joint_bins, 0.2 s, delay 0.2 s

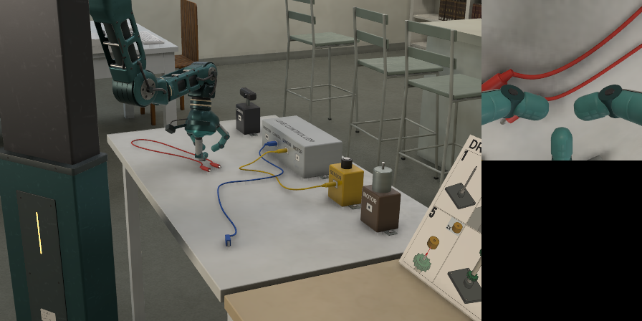R joints 7 10 85 -6 -110 -22, 459 -34 885, 38 9 -92, 89 22 39, 25, tips 0 -21 136, 18 10 136, -18 10 136. Torso joints 836. Base. Camera -1144 -1069 1538, 82 47 -34, 50 -87 0

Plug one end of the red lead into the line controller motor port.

127 130 121 125 127 128 43 128 128 128 128 128 128 128 128 128 128 128 128 128
